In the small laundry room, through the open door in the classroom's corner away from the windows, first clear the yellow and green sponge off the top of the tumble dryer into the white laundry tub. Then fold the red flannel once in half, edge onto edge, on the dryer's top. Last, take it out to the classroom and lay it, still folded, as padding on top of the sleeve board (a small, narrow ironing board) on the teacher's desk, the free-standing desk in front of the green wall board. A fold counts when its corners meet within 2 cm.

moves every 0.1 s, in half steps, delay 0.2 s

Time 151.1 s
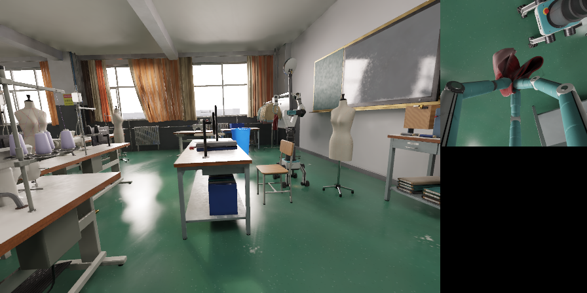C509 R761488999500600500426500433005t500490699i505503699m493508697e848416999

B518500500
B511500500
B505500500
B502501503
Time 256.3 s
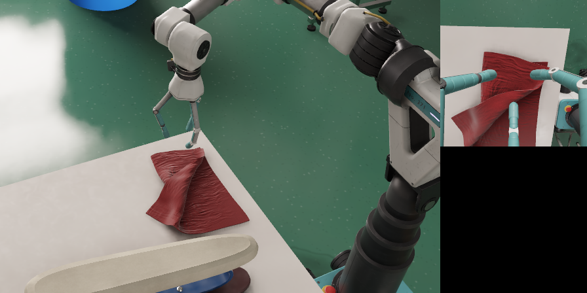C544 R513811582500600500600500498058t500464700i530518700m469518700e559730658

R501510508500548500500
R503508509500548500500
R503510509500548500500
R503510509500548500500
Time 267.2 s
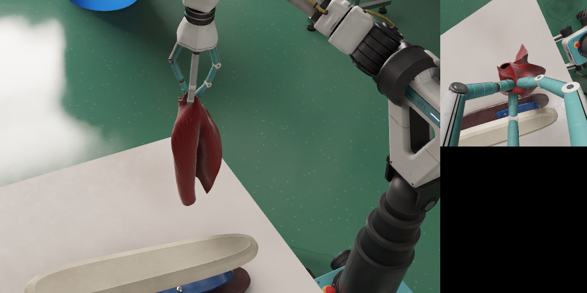C544 R515748547501600500586499450006t500495698i510507698m490505698e542702627

hold
hold
hold
hold
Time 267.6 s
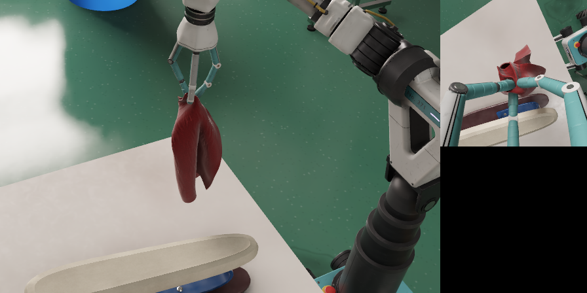C544 R515748547501600500586499450006t500495698i510507698m490505698e542702627

hold
hold
hold
hold
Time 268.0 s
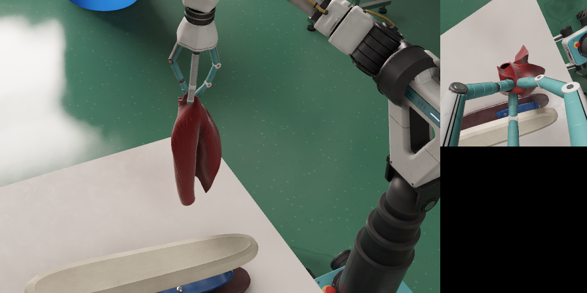C544 R515748547501600500586499450006t500495698i510507698m490505698e542702627

hold
hold
hold
hold
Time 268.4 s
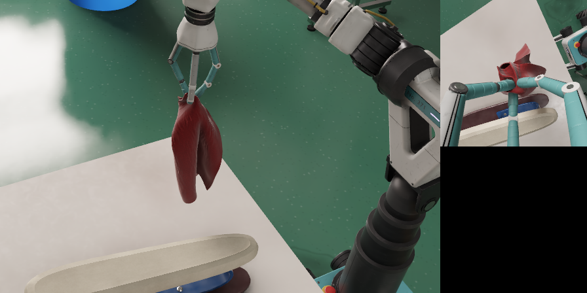C544 R515748547501600500586499450006t500495698i510507698m490505698e542702627

hold
hold
hold
hold
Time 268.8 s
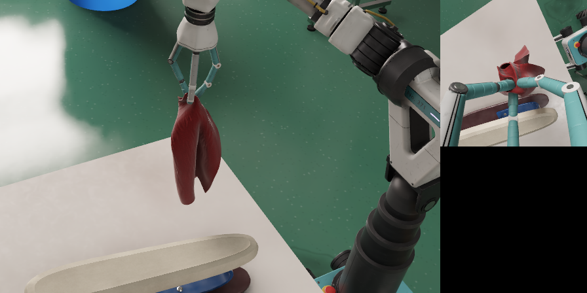C544 R515748547501600500586499450006t500495698i510507698m490505698e542702627

hold
hold
hold
hold
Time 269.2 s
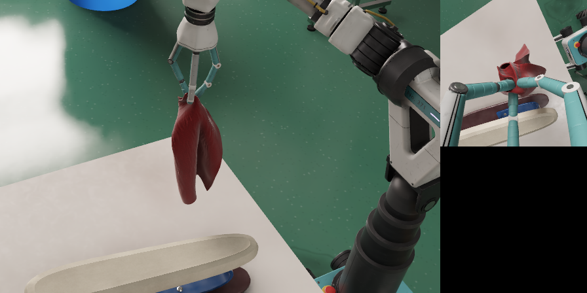C544 R515748547501600500586499450006t500495698i510507698m490505698e542702627

hold
hold
hold
hold
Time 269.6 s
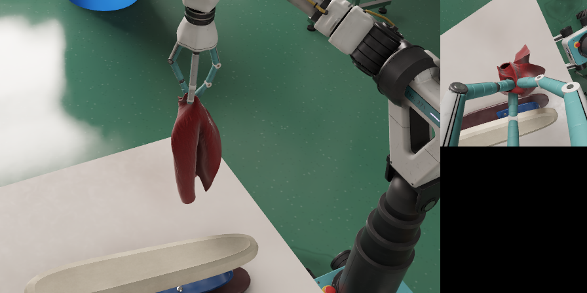C544 R515748547501600500586499450006t500495698i510507698m490505698e542702627

hold
hold
hold
hold
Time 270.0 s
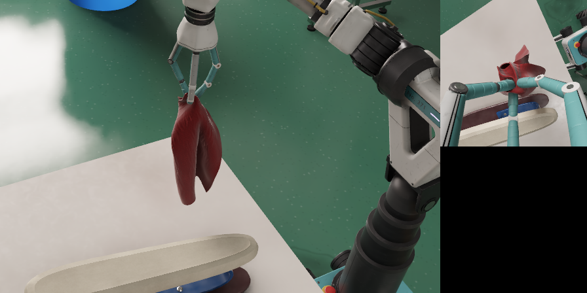C544 R515748547501600500586499450006t500495698i510507698m490505698e542702627

hold
hold
hold
hold
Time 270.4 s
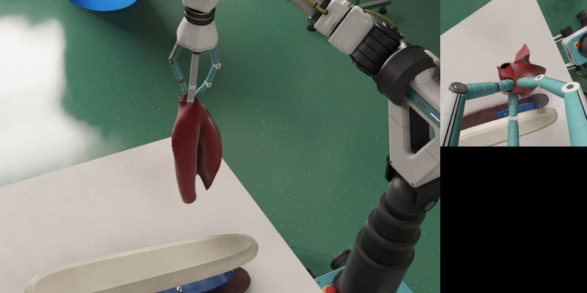C544 R515748547501600500586499450006t500495698i510507698m490505698e542702627

hold
hold
hold
hold
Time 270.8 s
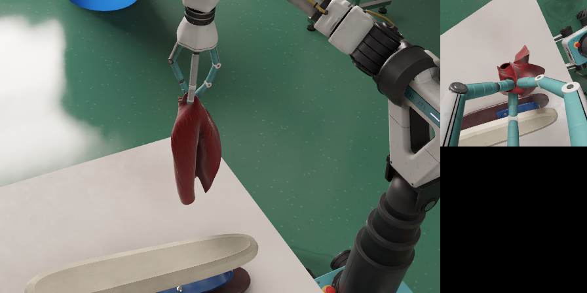C544 R515748547501600500586499450006t500495698i510507698m490505698e542702627

hold
hold
hold
hold
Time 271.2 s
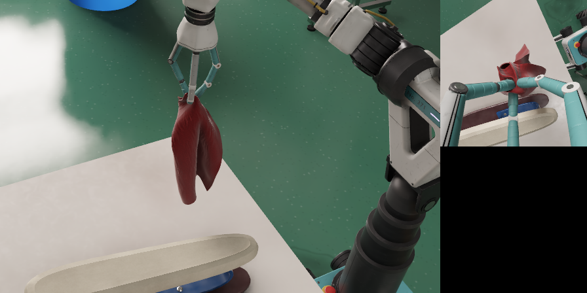C544 R515748547501600500586499450006t500495698i510507698m490505698e542702627

hold
hold
hold
hold
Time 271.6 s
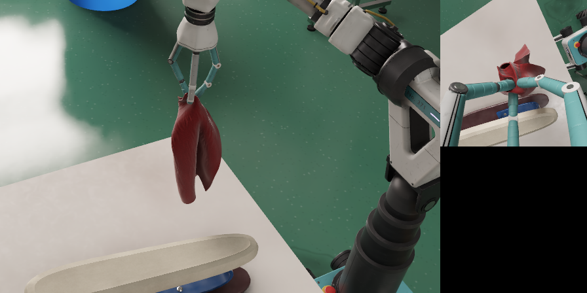C544 R515748547501600500586499450006t500495698i510507698m490505698e542702627

hold
hold
hold
hold
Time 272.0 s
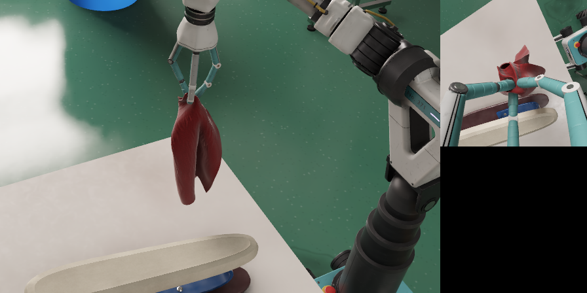C544 R515748547501600500586499450006t500495698i510507698m490505698e542702627

hold
hold
hold
hold
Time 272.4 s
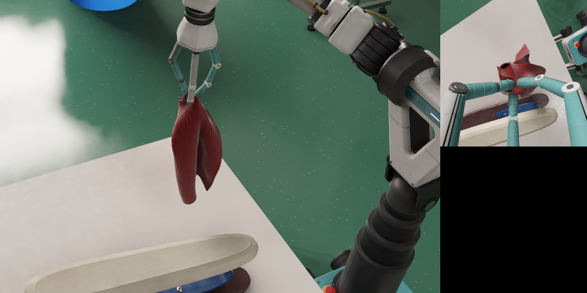C544 R515748547501600500586499450006t500495698i510507698m490505698e542702627

R496498517500504500500
R489498536500506500500
R476498566499512502500
R469500590499516502500
R460500611502520501500e532526569
R455500620502522501500e535526568
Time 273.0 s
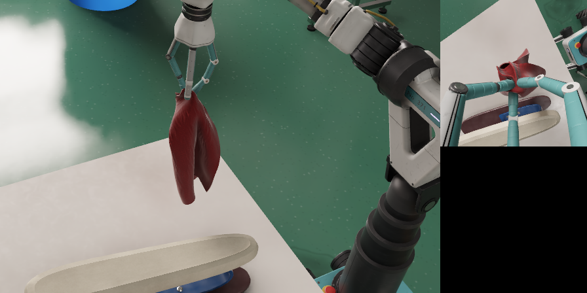C544 R513748552500600500585499447006t500495698i510507698m490505698e543704630

R453500623502522501500
R453500623500522500500
R453500623500522500500
R453500623502522501500
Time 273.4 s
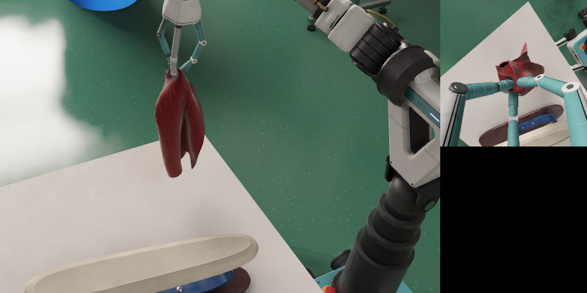C544 R505748571500600499578500437005t500495698i510507698m490505698e549709642

R455504624502522501500
R455508624502522501500
R454520622502524501500
R455532620503524500500
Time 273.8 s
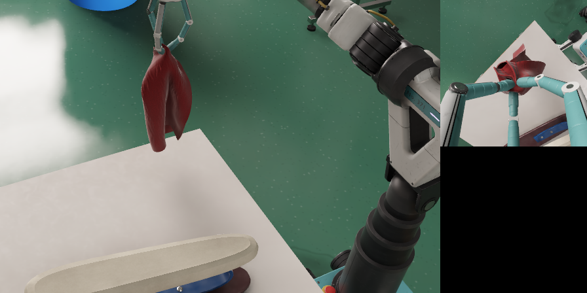C544 R496749593500600499569499427005t500496698i510506698m490505698e554714650

R457544614503524500500
R459554608502522501500
R466574591502518501500
R476596569502514501500
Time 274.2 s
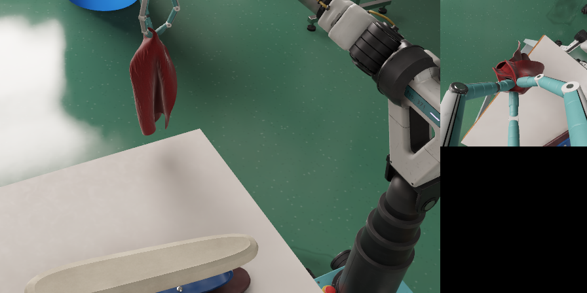C544 R489754614501600499558499418005t500496698i510506698m491506698e558719656

R487616540
R495626518
R502630504
R506630499500500503500
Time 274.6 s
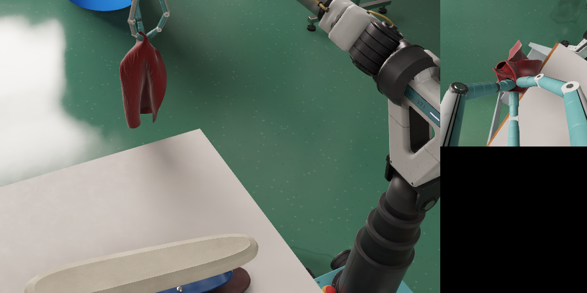C544 R483770627501600499550499413005t500496698i510506698m491506698e562725660

R506630499
R506630499
R505630496
R507626490
